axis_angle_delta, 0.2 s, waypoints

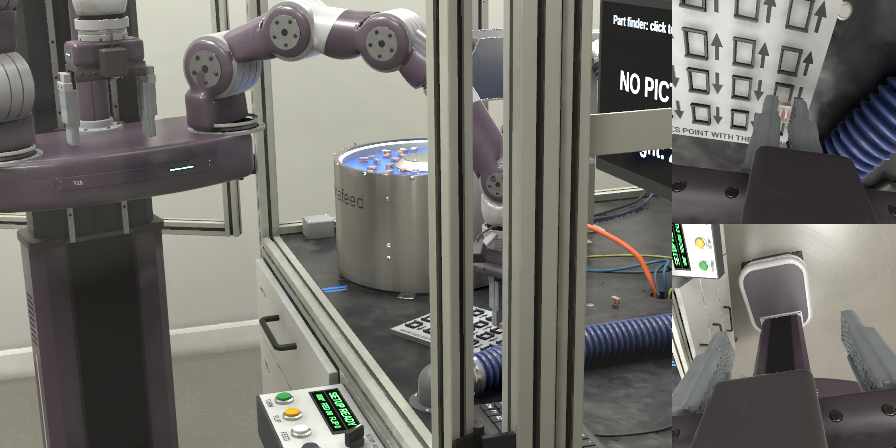R 337 -93 402, 0 0 -100, 0 -100 0, 94. L 461 473 54, 1 0 -100, 97 25 1, 12. Base. Camera 1789 -535 673, -85 46 -27, 48 88 -4

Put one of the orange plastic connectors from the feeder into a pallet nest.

right rotation: 0.73 -0.68 -0.03 0.1
left position: -0.2 -0.1 -1.0; rotation: 0.65 -0.75 0.05 0.1; gripper: 0.9
base: 0.0 0.0 0.0
